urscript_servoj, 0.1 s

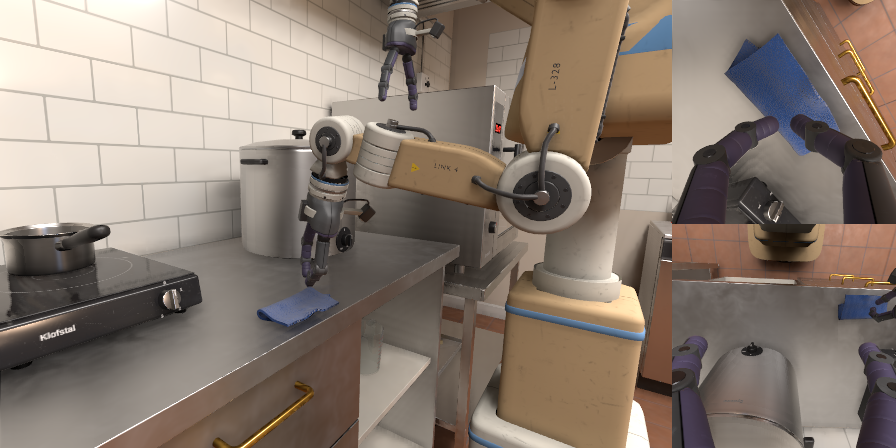R joints 126 -12 -99 73 -84 39 85, 347 0 1296, 0 0 -100, 0 100 0, 126, tips 0 -74 146, 0 74 147. L joints -2 -8 7 112 1 -92 -45, 376 264 973, 32 -10 -94, -77 56 -31, 9, tips 0 14 146, 0 -12 146. Torso joints 711. Camera -11 733 1159, 57 -81 -16, -82 -58 1
servoj([2.2064, -0.2177, -1.7343, 1.2813, -1.4675, 0.6787, 1.4821]) # right
rq_move(0) # right
set_thumb([0.000, -0.074, 0.146]) # right
set_index([0.000, 0.074, 0.147]) # right
servoj([-0.0337, -0.1461, 0.1221, 1.9607, 0.0244, -1.5996, -0.7855]) # left
rq_move(237) # left
set_thumb([0.000, 0.014, 0.146]) # left
set_index([0.000, -0.012, 0.146]) # left
set_torso([0.711])

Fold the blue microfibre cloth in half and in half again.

servoj([0.0489, -0.1211, 0.1194, 1.8834, -0.0249, -1.6701, -0.8605]) # left
rq_move(230) # left
set_thumb([0.000, 0.015, 0.146]) # left
set_index([0.000, -0.014, 0.146]) # left
